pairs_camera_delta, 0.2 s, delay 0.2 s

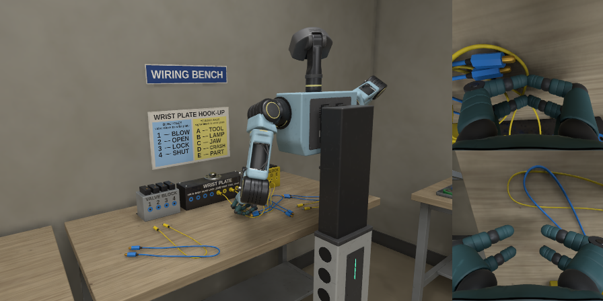R 568 133 1648, 7 99 12, -83 13 -55, 34, tips 19 -25 110, 19 25 109, -19 26 110, -19 -25 109. L 79 299 1448, -9 88 47, -92 10 -38, 0, tips 19 5 109, 19 -7 109, -19 -5 111, -19 5 111. Base. Camera 574, -3 -98 -19

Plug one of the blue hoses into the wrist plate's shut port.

R: position x=-1 y=+0 z=+0 grip=-1 thumb thumb_x=+0 thumb_y=-1 thumb_z=+0 index index_x=+0 index_y=+0 index_z=+0 middle middle_x=+0 middle_y=+0 middle_z=+0 ring ring_x=+0 ring_y=-1 ring_z=+0 | L: position x=-8 y=-38 z=-16 rotation rx=+0.1 ry=+4.4 rz=+0.8 thumb thumb_x=+0 thumb_y=-7 thumb_z=-5 index index_x=+0 index_y=+10 index_z=-7 middle middle_x=+0 middle_y=+12 middle_z=-10 ring ring_x=+0 ring_y=-12 ring_z=-10 | base forward=+0 left=+0 turn_left=+0.0
